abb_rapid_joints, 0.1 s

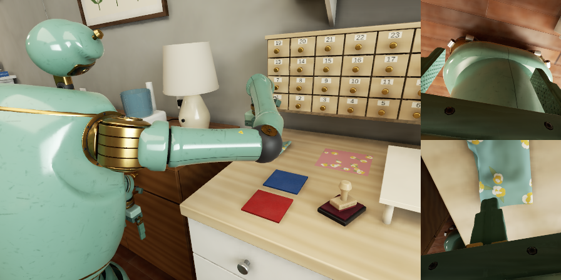R joints 90 42 -56 81 120 -135 84, 634 -311 840, 6 -1 -100, -3 -100 1, 0. L joints 5 13 -43 118 43 -124 88, 286 88 535, 0 0 -100, 0 -100 0, 110. Torso joints 152. Camera -144 -673 1212, 73 57 -37, 58 -81 -9
T_ROB_R: MoveAbsJ [90.0,41.9,-55.8,81.0,120.3,-134.8,83.6], vmax, fine, tool0;
T_ROB_R: g_MoveTo 0.0;
T_ROB_L: MoveAbsJ [4.5,12.5,-42.9,118.4,42.9,-124.2,87.7], vmax, fine, tool0;
T_ROB_L: g_MoveTo 110.0;
Set_torso [152.4];

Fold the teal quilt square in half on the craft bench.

T_ROB_R: MoveAbsJ [89.0,42.9,-52.3,83.9,115.8,-133.2,82.2], vmax, fine, tool0;
T_ROB_R: g_MoveTo 0.3;
T_ROB_L: MoveAbsJ [4.6,12.7,-43.0,118.1,42.9,-123.8,87.6], vmax, fine, tool0;
Set_torso [153.6];
